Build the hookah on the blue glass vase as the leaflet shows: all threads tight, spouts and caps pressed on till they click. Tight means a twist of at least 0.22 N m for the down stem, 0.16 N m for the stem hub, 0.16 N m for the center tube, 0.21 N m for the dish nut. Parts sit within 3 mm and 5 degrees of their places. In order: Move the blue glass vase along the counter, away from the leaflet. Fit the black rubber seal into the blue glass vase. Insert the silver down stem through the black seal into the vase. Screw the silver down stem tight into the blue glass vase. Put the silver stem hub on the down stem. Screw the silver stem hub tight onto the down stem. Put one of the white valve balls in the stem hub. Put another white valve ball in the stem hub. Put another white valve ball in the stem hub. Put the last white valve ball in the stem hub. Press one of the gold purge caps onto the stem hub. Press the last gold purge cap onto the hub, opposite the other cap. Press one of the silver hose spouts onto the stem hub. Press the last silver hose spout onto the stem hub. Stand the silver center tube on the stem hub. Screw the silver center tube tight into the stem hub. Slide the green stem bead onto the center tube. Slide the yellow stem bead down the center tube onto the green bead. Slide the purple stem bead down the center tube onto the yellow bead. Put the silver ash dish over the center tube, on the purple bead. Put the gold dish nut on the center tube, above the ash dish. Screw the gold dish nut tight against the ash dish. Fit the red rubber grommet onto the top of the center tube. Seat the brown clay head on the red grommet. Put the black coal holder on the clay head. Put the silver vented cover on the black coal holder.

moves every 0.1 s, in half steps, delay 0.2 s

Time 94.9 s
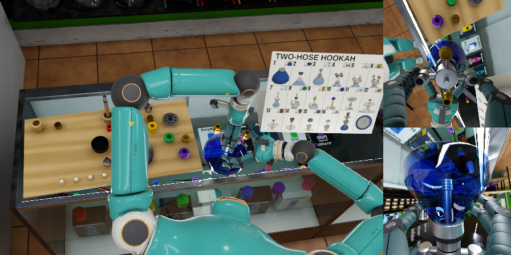C559 R549780404413541528469501405092t500447646i512563647m488549647e657764340 L546758405500600500536500593107t500563647i512440649m488437648e473695390

L501502498502604501500e500518510
L500502497502604501500
L500502497500604500500
L500502497500604500500
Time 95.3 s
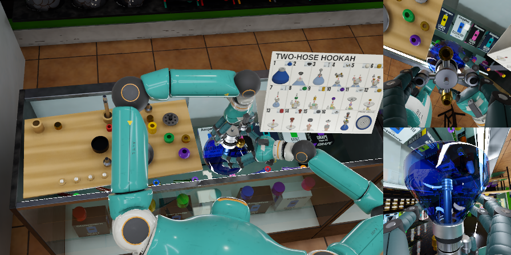C559 R549780404414541528469501405092t500447646i512563647m488549647e657764340 L546758405500600500591500541107t500563647i512440648m488437648e473700393

L500502497500604500500
L498502499500604500500e501518508
L498502499499604502500
L498502499502604501500
